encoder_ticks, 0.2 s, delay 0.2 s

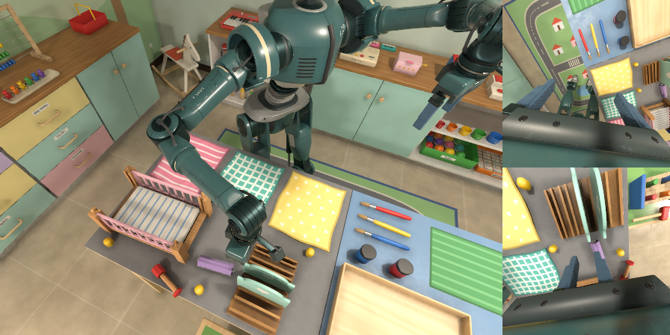R joints 50 72 -47 88 -102 95 -21, 438 -480 177, -2 -1 -100, 54 -84 0, 29. L joints 115 15 -88 74 -69 104 -118, 478 45 429, 0 0 -100, 0 -100 0, 110. Torso joints 455. Base. Camera 620 -605 846, -48 35 -81, 55 84 4
2613,2862,1518,3051,884,3130,1804,29,3353,2222,1044,2895,1264,3231,706,110,455,0,0,2048

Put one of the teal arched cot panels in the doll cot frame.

2701,2694,1459,2882,796,3130,1784,29,3354,2222,1045,2894,1265,3232,707,110,454,0,0,2048
